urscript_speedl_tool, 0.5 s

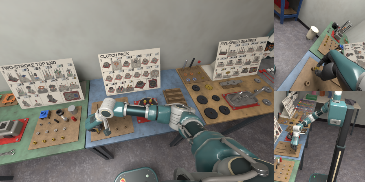R -228 665 222, 0 100 1, -97 0 -23, 1, tips 14 34 124, 16 57 126, 7 44 69, -10 40 61, -21 39 55. Base. Head -11 53. Camera 1528, 0 80 60, 100 0 0

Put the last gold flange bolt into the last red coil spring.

speedl(in_tool([-0.042, -0.198, -0.070, 0.00, 0.00, -0.65]), a=5)
rq_move(255)
set_thumb([0.000, 0.000, 0.000])
set_index([0.000, 0.000, 0.000])
set_middle([0.000, 0.002, -0.005])
set_ring([0.000, 0.002, -0.003])
set_little([-0.002, 0.004, -0.004])
set_base([0.000, 0.000, 0.000])
set_head([0.00, 0.00])
